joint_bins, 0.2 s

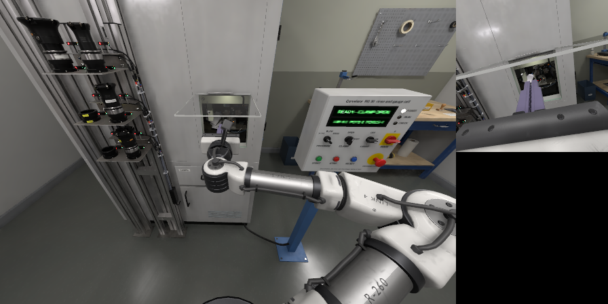R joints 70 104 -77 143 14 -76 -85, 745 20 385, 100 -2 6, -2 -100 -1, 2. Torso joints 679. Base. Head 0 34. Camera 258 0 618, 82 0 -57, 0 -100 0

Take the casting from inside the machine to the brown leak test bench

132 120 113 125 127 138 127 96 128 128 128 128 128 128
